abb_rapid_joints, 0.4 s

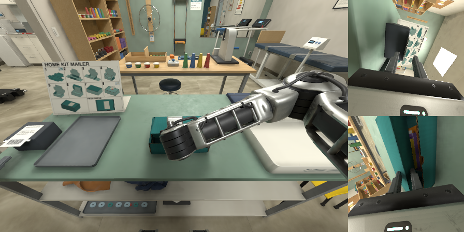R joints 92 15 -105 122 38 -92 20, 427 0 114, 73 3 -68, -68 -3 -73, 24. L joints 66 98 -129 81 -100 -64 106, 349 624 75, 100 4 0, 0 0 100, 36. Torso joints 328. Base. Head 0 40. Camera 125 0 450, 77 0 -64, 0 -100 0
T_ROB_R: MoveAbsJ [91.7,14.8,-105.2,122.2,38.3,-91.8,20.3], vmax, fine, tool0;
T_ROB_R: g_MoveTo 24.0;
T_ROB_L: MoveAbsJ [66.5,97.8,-129.0,80.6,-100.2,-64.0,106.1], vmax, fine, tool0;
T_ROB_L: g_MoveTo 36.2;
Set_torso [327.7];
Set_base [0.0,0.0,0.0];
Set_head [0.0,40.0];

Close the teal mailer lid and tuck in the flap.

T_ROB_R: MoveAbsJ [91.9,16.2,-101.4,120.1,47.4,-89.3,15.3], vmax, fine, tool0;
T_ROB_R: g_MoveTo 39.1;
T_ROB_L: MoveAbsJ [67.1,94.8,-127.0,78.5,-98.4,-61.1,106.1], vmax, fine, tool0;
Set_base [0.0,-0.1,0.0];
Set_head [-0.1,40.0];
